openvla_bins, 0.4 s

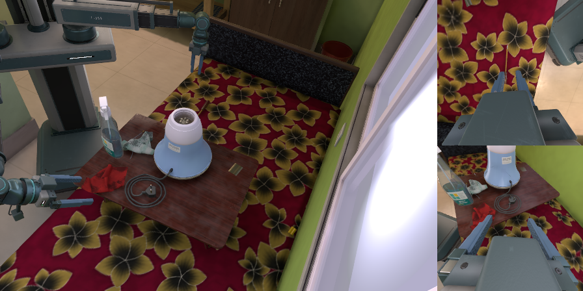R -403 133 950, 57 10 82, 58 66 -48, 80. L -109 -357 1528, -16 74 65, -96 -27 7, 25. Camera 1245, 10 -65 -75

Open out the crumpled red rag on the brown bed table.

128 128 128 128 128 128 255 90 167 91 140 110 108 79
